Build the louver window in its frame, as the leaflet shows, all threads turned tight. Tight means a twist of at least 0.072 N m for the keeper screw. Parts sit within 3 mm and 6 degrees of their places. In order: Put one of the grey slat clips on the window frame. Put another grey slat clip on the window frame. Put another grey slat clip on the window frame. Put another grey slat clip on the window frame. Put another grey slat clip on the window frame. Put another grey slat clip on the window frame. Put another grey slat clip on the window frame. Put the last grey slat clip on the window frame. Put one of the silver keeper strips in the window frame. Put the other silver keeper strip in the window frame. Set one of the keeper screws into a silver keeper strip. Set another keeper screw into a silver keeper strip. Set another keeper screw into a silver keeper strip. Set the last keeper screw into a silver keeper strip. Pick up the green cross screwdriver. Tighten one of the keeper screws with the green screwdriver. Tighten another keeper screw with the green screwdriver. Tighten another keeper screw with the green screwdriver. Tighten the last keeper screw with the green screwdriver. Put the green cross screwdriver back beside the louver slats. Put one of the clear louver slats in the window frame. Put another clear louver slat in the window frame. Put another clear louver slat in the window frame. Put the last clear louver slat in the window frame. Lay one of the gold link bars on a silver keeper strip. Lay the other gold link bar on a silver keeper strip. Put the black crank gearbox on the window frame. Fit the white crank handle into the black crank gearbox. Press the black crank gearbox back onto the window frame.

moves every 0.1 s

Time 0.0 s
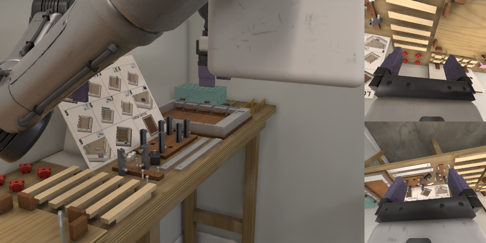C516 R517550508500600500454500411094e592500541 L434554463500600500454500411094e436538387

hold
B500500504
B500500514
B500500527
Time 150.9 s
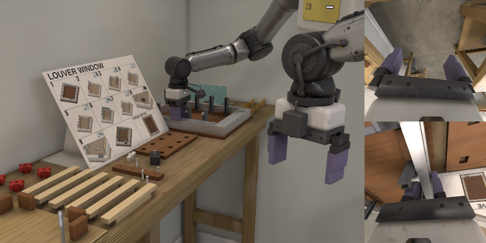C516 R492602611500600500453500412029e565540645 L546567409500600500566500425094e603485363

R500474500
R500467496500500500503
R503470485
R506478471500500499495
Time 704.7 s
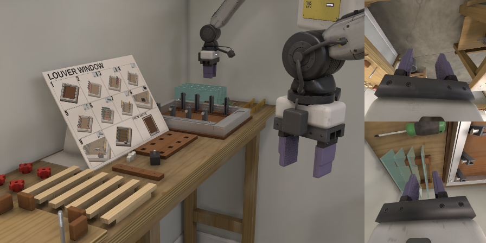C516 R525580691500600499458500409032e571472666 L546567410500600499566500425052e602484363

R498499503500506500500
R498499502500504500500
R499500501500502500500
hold
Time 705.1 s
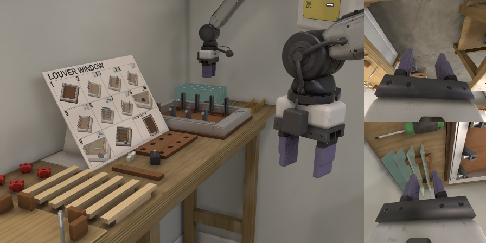C516 R524580692500600499454500411032e571472666 L546567410500600499566500425052e602484363

hold
R499504501500500500503
R497509502500500500496
R494516503
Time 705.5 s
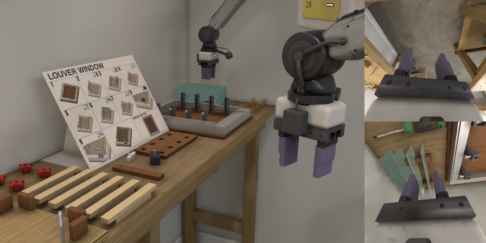C516 R523582693500600499454500411035e571474666 L546567410500600499566500425052e602484363

R492521505
R491525505
R492526504501501500491
R495524503501501500496
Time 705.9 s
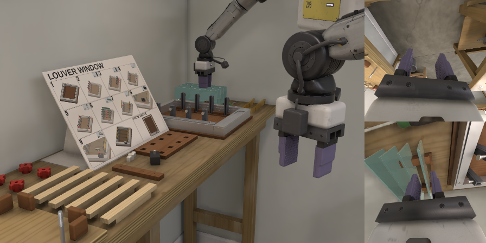C516 R520593695500600500453500412024e571488666 L546567410500600499566500425052e602484363

R497521502
R499518501500500500500
R500516499
R500512499
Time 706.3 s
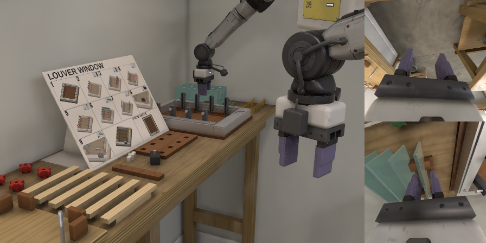C516 R520600695500600500453500412024e570497665 L546567410500600499566500425052e602484363

R500508500
R500504501
hold
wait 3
R500499501500500500493
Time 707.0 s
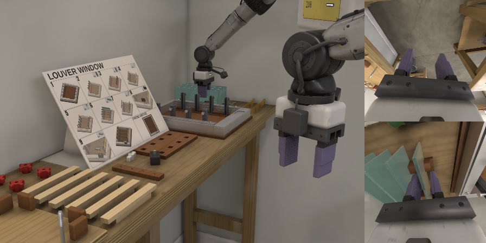C516 R520602695500600500453500412024e570499665 L546567410500600499566500425052e602484363

hold
R500500500
hold
R500500500500500500493
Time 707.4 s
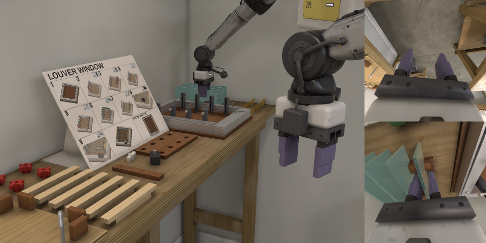C516 R520602695500600500453500412017e570499665 L546567410500600499566500425052e602484363

R500500500
R500500500500500500497
hold
R500500500500500500497
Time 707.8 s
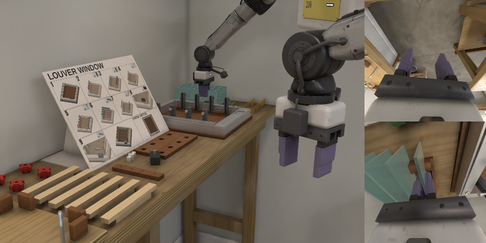C516 R520602695500600500453500412005e570499665 L546567410500600499566500425052e602484363

hold
hold
hold
R500496500
R500491500
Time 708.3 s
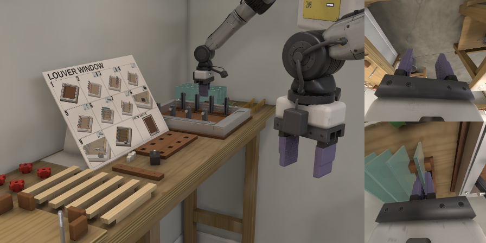C516 R520601695500600500453500412005e570499665 L546567410500600499566500425052e602484363

R499485500
R499480500
R499475500
R499471500
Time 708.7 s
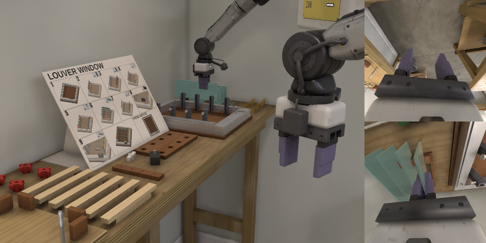C516 R519592695500600500453500412005e571491666 L546567410500600499566500425052e602484363

R500467500
R500465500500499500500
R497468497500495500500
R494475492499490500500
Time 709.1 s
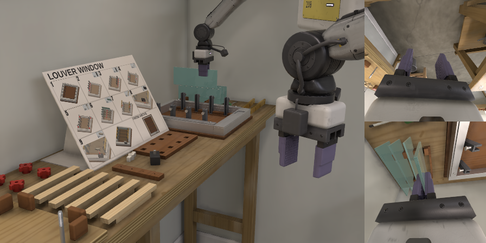C516 R519579694500600500456500410005e571477666 L546567410500600499566500425052e602484363

R492486489499487500500
R490496488500486500500
R489500488500485500500
R489500487500484500500
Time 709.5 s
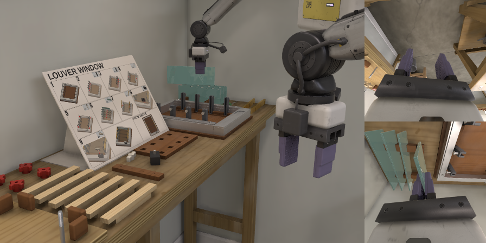C516 R514576689501600500478500402005e571475666 L546567410500600499566499425052e602484363

R490500488500484500500
R490500488500485501500
R490500488500485501500
R490499488500485500500
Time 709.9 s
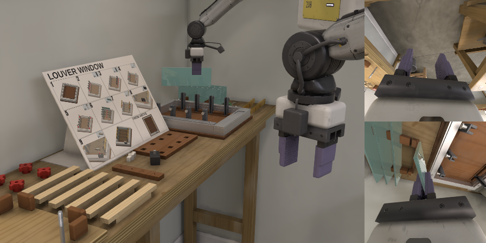C516 R510576684500600500501500400005e571477666 L546567410500600499566499425052e602484363

R490499488500485500500
R489500487500485500500
R489500487500484500500
R489499488500484500500
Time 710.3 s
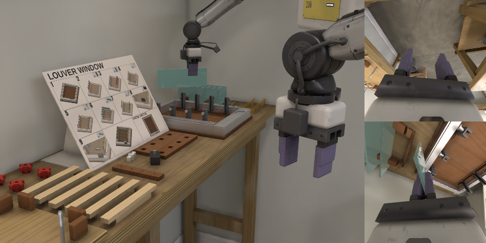C516 R506576678501600500524500403005e570480666 L546567410500600499566499425052e602484363

R490499488500485501500
R490500488500485501500
R489500488500485500500
R489500488500485500500
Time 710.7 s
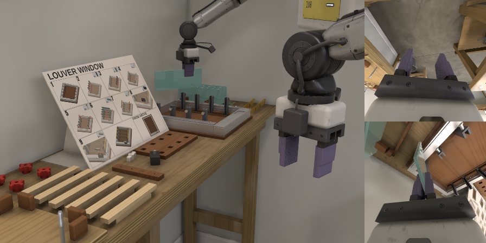C516 R501576673500600500545500411005e570484666 L546567410500600499566500425052e602484363

R490500488500485500500
R490499488500485500500
R489499487500485500500
R489500487500485500500
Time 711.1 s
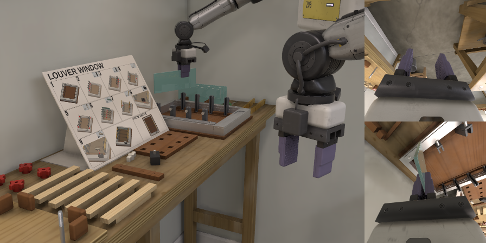C516 R497576668501600500564500423005e569489666 L546567410500600499566500425052e602484363

R490500488500485500500
R491499490500486501500
R492499490500487501500
R492499491500488500500
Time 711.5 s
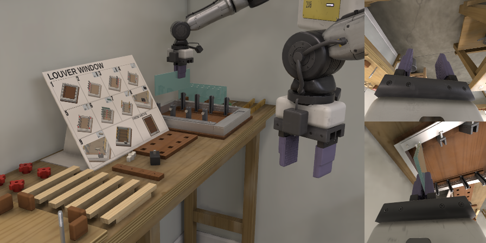C516 R494576664500600501577501436005e567493665 L546567410500600499566500425052e602484363

R493500491500490500500
R493500492500491500500
R494499493500492500500
R495500494499493500500
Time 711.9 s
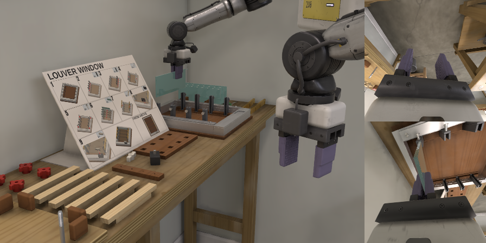C516 R490575660500600500586500449005e566497664 L546567410500600499566500425052e602484363

R497503496500494500500
R498506497500496500500
R499507498
R499506500
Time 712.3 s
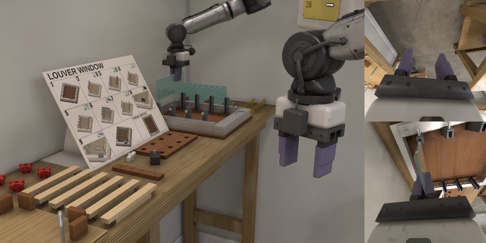C516 R490578659500600500588500453005e565500663 L546567410500600499566500425052e602484363

R500504501
hold
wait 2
R500500500
R499502500
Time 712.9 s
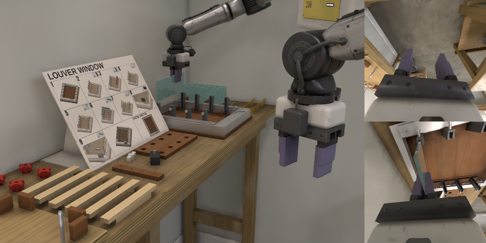C516 R490579659500600500588500453005e565501663 L546567410500600499566500425052e602484363

R499504500
R500504500
R500504500
R500504500
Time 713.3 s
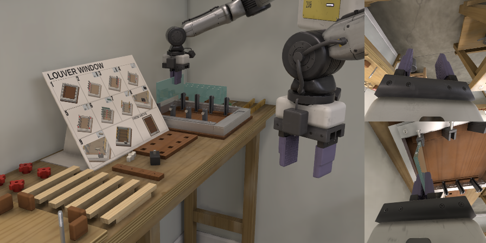C516 R490581659500600500588500453005e565502663 L546567410500600499566500425052e602484363

R500504499
R500504500
R500505500
R500505500
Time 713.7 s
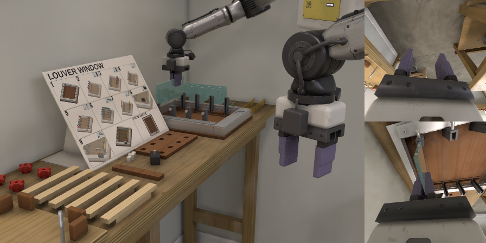C516 R490583659500600500588500453005e564503663 L546567410500600499566500425052e602484363

R500504500
hold
hold
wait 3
R500501500
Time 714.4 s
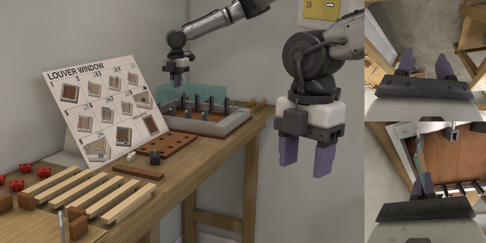C516 R490584659500600500588500453005e564504662 L546567410500600499566500425052e602484363

R500503500
R500505500
R500505500
R500505500
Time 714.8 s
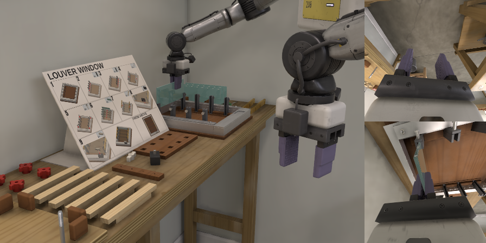C516 R490586659500600500588500453005e564505662 L546567410500600499566500425052e602484363

R500505501
R500505501
R500505500
R500506499
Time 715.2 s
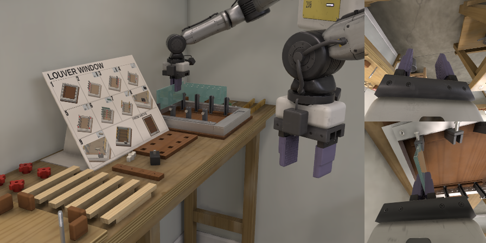C516 R490588659500600500588500453005e564507661 L546567410500600499566500425052e602484363

R500506499
R500505500
R500505501
R500505500
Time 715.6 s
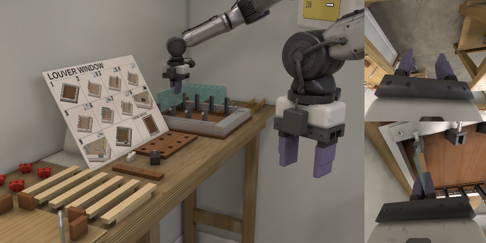C516 R490591659500600500588500453005e563509661 L546567410500600499566500425052e602484363

R500505500
R499505500
R499505500
R500505499
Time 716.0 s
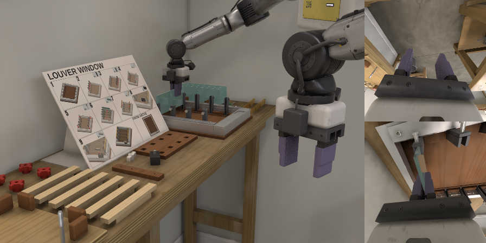C516 R490593659500600500588500453005e563511660 L546567410500600499566500425052e602484363

R500505500
R500506500
R500505500
R500505500
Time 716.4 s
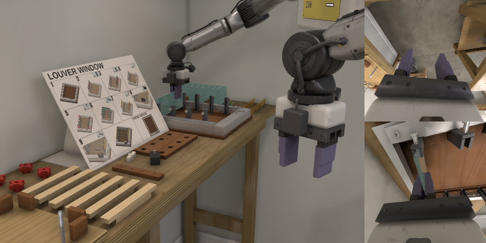C516 R490595659500600500588500453005e563512659 L546567410500600499566500425052e602484363

R500505500
R500505500
R500505500
R500505500
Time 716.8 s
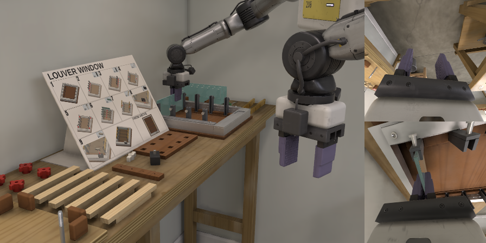C516 R490598659500600500588500453005e562514659 L546567410500600499566500425052e602484363

R500505500
R499506501
R500500500
hold
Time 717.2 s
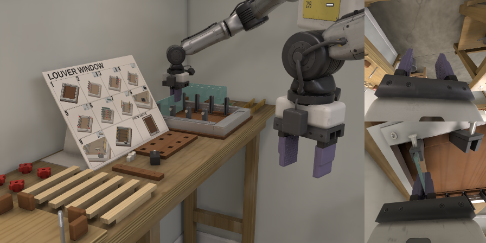C516 R490598659500600500588500453005e562515658 L546567410500600499566500425052e602484363

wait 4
R500500500500500500520
hold
hold
hold
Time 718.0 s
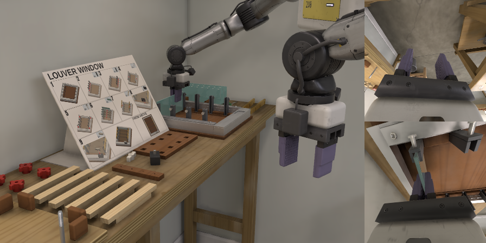C516 R490598659500600500588500453005e562514659 L546567410500600499566500425052e602484363

hold
hold
hold
hold
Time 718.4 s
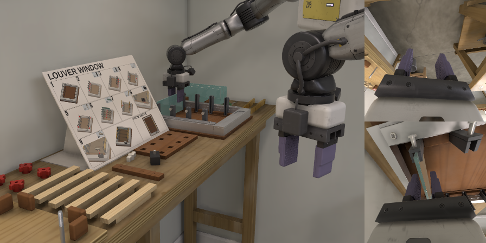C516 R490598659500600500588500453025e562514659 L546567410500600499566500425052e602484363

R500495500
R500488500
R500480500
R500475500
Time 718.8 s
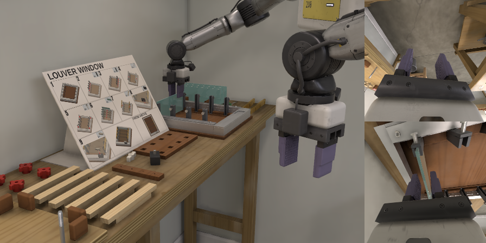C516 R490592659500600500588500453025e563511660 L546567410500600499566500425052e602484363

R502473503500504500500
R505475507500508500500
R509484512500513500500
R512495516500516500500
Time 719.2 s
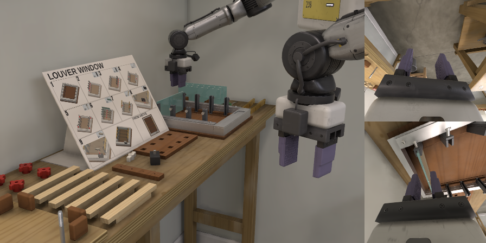C516 R492584662500600501581500441025e566502663 L546567410500600499566500425052e602484363

R513501518499518500500
R514501519499518500500
R514500519500518500500
R514500519500518500500
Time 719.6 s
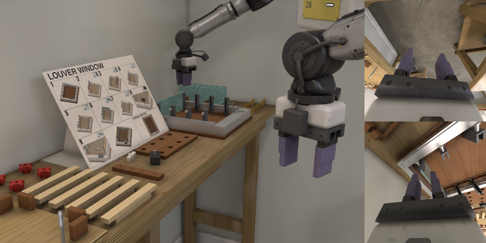C516 R498584670500600500562500422025e568496665 L546567410500600499566500425052e602484363

R514501518500518500500
R514501518500518500500
R514501518500518499500
R513500518500518500500
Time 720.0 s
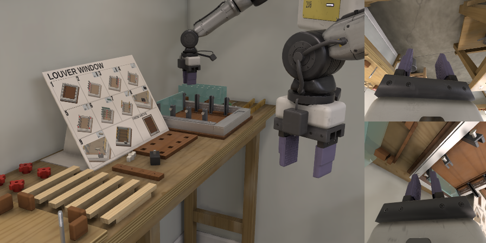C516 R504585678500600500539500408025e569491666 L546567410500600499566500425052e602484363

R513501518500518500500
R514500519500518500500
R514501518500518500500
R513500518500518500500
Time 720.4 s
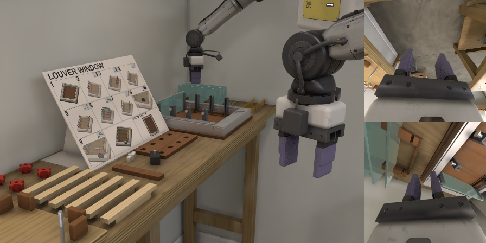C516 R510585686500600500513500401025e570487666 L546567410500600499566500425052e602484363

R513501517500518500500
R514501518500518500500
R515501517500518499500
R514500517500518500500
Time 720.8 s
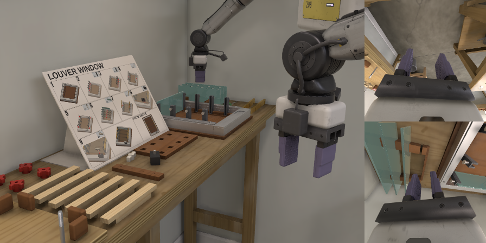C516 R516585693500600500486500401025e570485666 L546567410500600499566500425052e602484363

R514500517500518500500
R514500517500517500500
R513502517500516500500
R511504515500515500500
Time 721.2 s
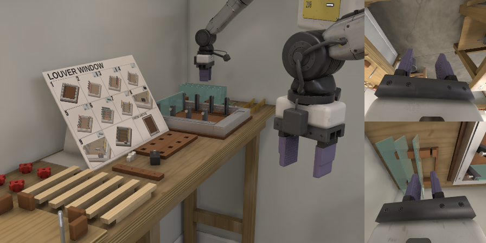C516 R521586701500600499461499408025e571484666 L546567410500600499566500425052e602484363

R509513510500511500500
R506522506500507499500
R503526501
R501524500501501500500
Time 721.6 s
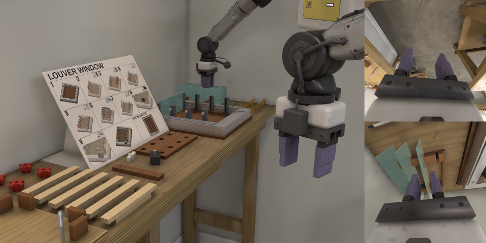C516 R524594703501600499453500412025e571492666 L546567410500600499566499425052e602484363

R500520500
R500517500
R499513500
R500509500
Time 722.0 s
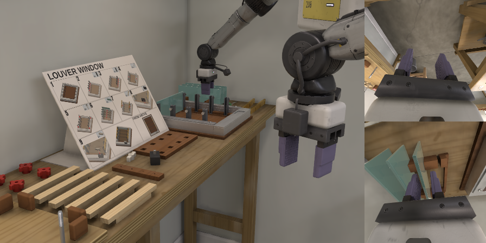C516 R523601703500600500453500412025e571500665 L546567410500600499566500425052e602484363

R500505500
hold
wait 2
R501500501
R501500502500500500493
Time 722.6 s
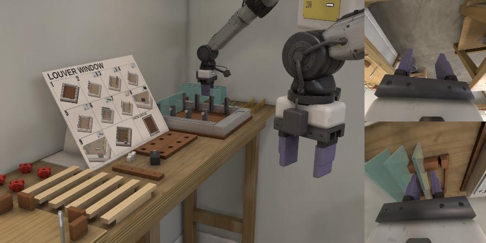C516 R524602703500600500453500412025e571502664 L546567410500600499566500425052e602484363

hold
hold
hold
R500500500500500500493
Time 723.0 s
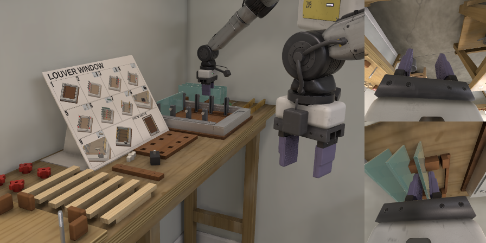C516 R524602703500600500453500412018e571502664 L546567410500600499566500425052e602484363

R500500500500500500493
R500500500500500500494
R500500500500500500496
hold
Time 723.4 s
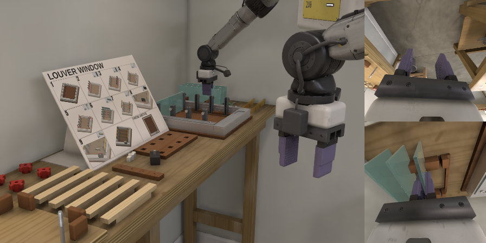C516 R524602703500600500453500412005e571502664 L546567410500600499566500425052e602484363

R501500500500500500497
hold
hold
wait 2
R500496500
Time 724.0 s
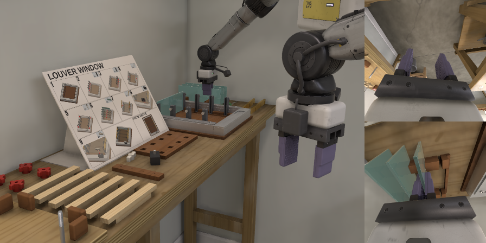C516 R524602703500600500453500412005e571502664 L546567410500600499566500425052e602484363

R500491500
R500485501
R500481501
R500475501
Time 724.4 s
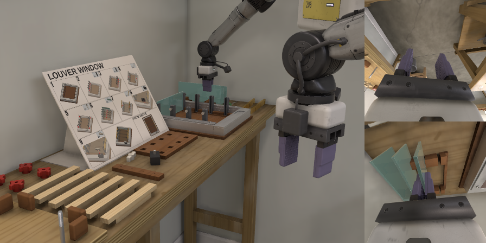C516 R524598703500600500453500412005e572496665 L546567410500600499566500425052e602484363

R500471501
R500466501
R500465499
R498468494500495500500
